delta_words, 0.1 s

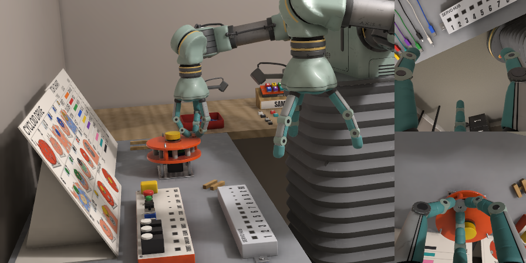R -31 393 1637, 0 100 0, -26 0 -97, 19, tips 0 -18 146, 15 8 145, -14 8 146. L 183 286 1078, 0 100 0, -21 0 98, 142, tips 0 82 147, 71 -41 147, -71 -41 147. Base. Camera 494, -1 23 97, 100 6 0

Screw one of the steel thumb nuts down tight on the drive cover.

R up 4 near 1 ccw 1 close 15t500506498i494497497m507496497 L right 0 tipaway 0 B500500500
